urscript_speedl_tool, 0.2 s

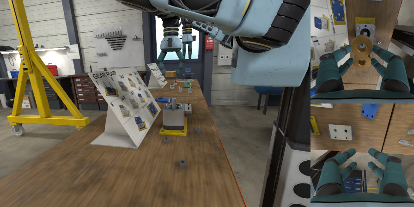R 207 -17 1023, 0 100 0, 14 0 99, 28, tips 19 -22 131, 19 22 131, -19 22 131, -19 -22 131. L 64 45 639, -1 100 -1, 98 1 -20, 40, tips 18 27 131, 19 -29 131, -19 -29 131, -19 28 131. Base. Camera 294, -1 27 96, 100 5 0

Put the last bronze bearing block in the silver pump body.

speedl(in_tool([0.002, -0.001, 0.000, 0.00, 0.00, 0.00]), a=5) # right
rq_move(192) # right
set_thumb([0.000, 0.000, 0.000]) # right
set_index([0.000, 0.000, 0.000]) # right
set_middle([0.000, 0.000, 0.000]) # right
set_ring([0.000, 0.000, 0.000]) # right
speedl(in_tool([0.004, 0.004, 0.185, -0.01, -0.01, 0.01]), a=5) # left
rq_move(196) # left
set_thumb([0.000, 0.000, 0.000]) # left
set_index([0.000, 0.000, 0.000]) # left
set_middle([0.000, 0.000, 0.000]) # left
set_ring([0.000, 0.000, 0.000]) # left
set_base([0.000, 0.000, 0.00])
